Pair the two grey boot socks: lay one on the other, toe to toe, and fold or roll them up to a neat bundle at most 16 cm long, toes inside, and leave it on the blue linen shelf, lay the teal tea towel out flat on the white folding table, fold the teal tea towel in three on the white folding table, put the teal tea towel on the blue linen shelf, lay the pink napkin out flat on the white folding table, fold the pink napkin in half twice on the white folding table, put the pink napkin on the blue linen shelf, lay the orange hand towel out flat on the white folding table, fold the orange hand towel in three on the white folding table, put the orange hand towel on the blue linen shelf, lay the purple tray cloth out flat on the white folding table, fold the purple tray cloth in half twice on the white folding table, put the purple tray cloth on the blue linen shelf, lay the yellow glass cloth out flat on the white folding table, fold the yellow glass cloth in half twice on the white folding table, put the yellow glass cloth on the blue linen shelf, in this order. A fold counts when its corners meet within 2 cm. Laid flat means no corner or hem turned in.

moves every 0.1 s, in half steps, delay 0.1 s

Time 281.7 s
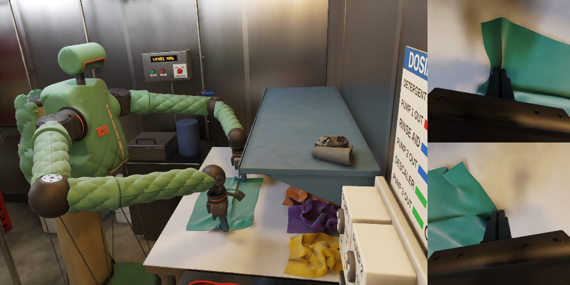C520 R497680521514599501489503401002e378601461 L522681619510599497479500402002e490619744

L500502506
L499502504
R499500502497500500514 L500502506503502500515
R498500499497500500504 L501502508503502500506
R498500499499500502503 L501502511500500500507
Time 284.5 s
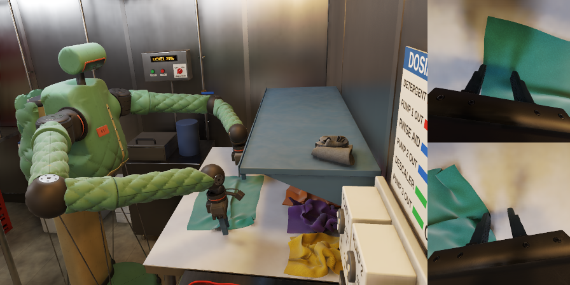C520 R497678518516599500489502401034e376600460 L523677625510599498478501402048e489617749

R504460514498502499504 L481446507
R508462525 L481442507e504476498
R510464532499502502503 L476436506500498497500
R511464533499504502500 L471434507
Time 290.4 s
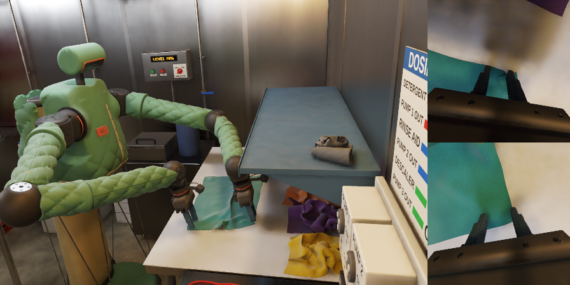C520 R467680535525597494482499402045e360602455 L524680538525597496485500401031e492618666

R500502503
hold
R499500502
R499502502
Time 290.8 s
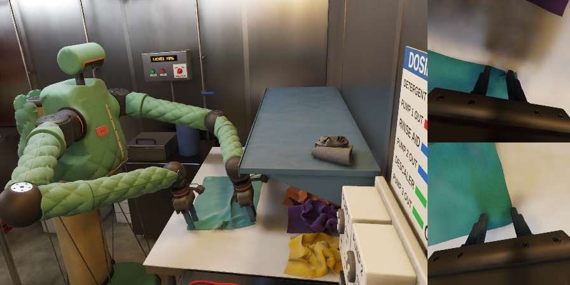C520 R467681535525597494482499402045e361602455 L524681538525597496485500401031e492619666

R502502501
R502502501500500500497 L500502503
R500502503500500500496
R499502502500500500509
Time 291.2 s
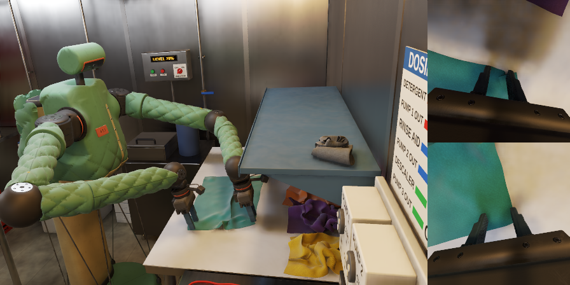C520 R467681535525597495482499402045e361602456 L524681538525597496485500401031e492619666

hold
hold
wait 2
R497502503 L499502502500500500505
R493502505 L498502499
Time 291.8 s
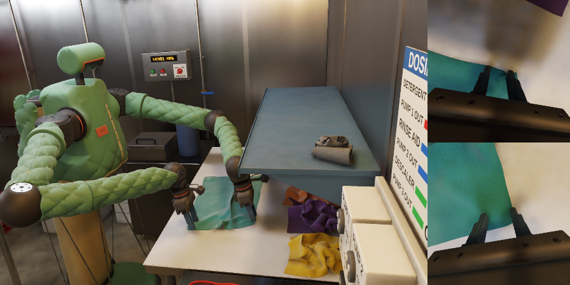C520 R467681535525597495482500402044e360602455 L524681538524597496485500401031e492619666

R490502505 L497502497500500500504
R488502505 L495502496
R488504505 L495502496
R488504505 L497502495
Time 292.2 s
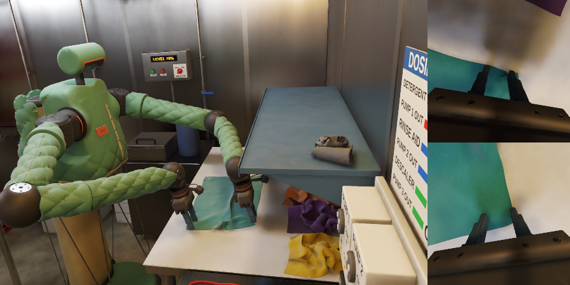C520 R466681535525597495482500402044e360602455 L524681537524597496485499401035e491619665

R488504505 L498502496500500500503
R488504505 L498500496
R488504505 L498502496500500500504
R486504504 L497502495
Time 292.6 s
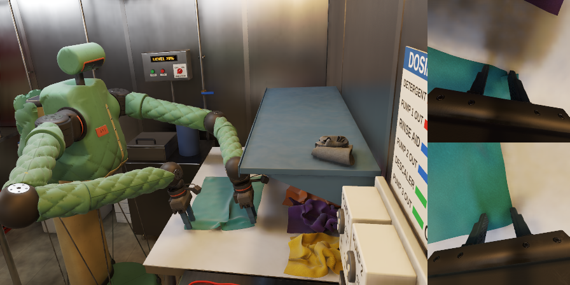C520 R464681536525597495482500402044e358603455 L523681536524597495485499401038e491619664

R486504504 L495500496
R488506505 L495502496
R488506505 L497502495503500500504
R488504505 L498500496
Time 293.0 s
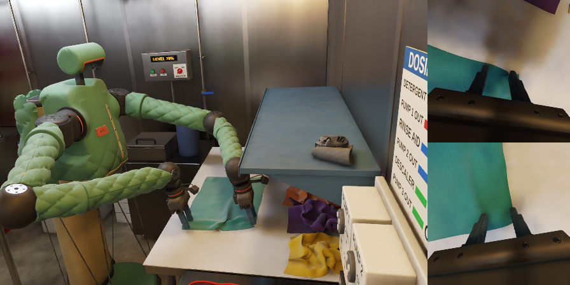C520 R462681536525597495482500402044e357603455 L523681535524597495485499401040e490619663

R488504505 L498502496500500500500
R488506505 L498502496
R489506507 L497500497
hold
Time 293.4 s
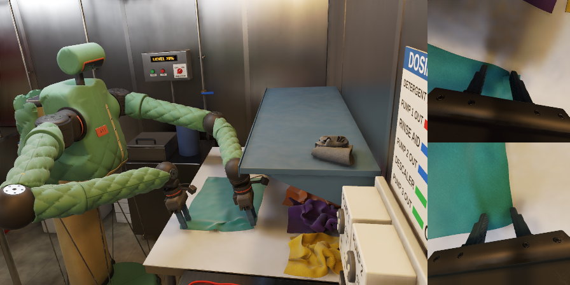C520 R460681537525597495482500402044e356603455 L523681533524597496485499401044e490619661

R496504502 L499502502500500500505
hold
hold
L499502502501500498497
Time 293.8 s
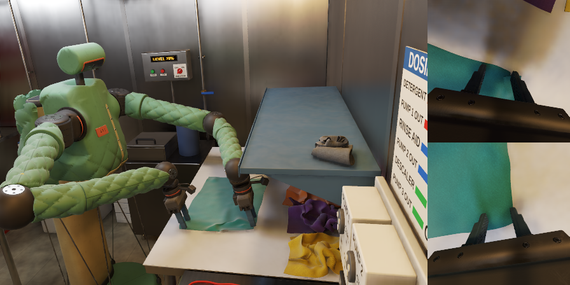C520 R459681537525597495482500402044e356603454 L523681533524597495485499401049e490619661

hold
L499502502500500500497
hold
R497504503
